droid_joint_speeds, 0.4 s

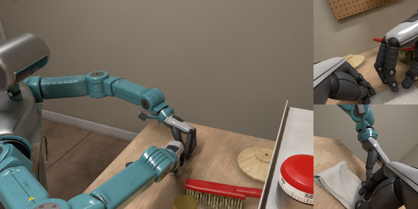R joints 133 73 -117 109 -61 29 153, 587 -254 22, 25 27 -93, 63 68 37, 11, tips 15 34 124, 21 60 125, 4 60 125. L joints 107 -5 -87 58 85 -35 33, 638 -212 19, -7 -49 -87, -77 58 -26, 0, tips 13 -56 121, 21 -49 125, 5 -39 120. Torso joints 133. Camera 330 -939 642, 25 84 -48, 95 -31 -5

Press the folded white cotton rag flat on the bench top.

[0.00, 0.00, 0.00, 0.01, -0.01, -0.01, 0.01, 0.83, 0.000, 0.000, 0.000, 0.000, 0.000, 0.000, 0.000, 0.000, 0.000, -0.01, 0.02, 0.03, -0.03, 0.04, -0.01, -0.07, 1.00, 0.000, 0.000, 0.000, 0.000, 0.000, 0.000, 0.000, 0.000, 0.000, 0.000]
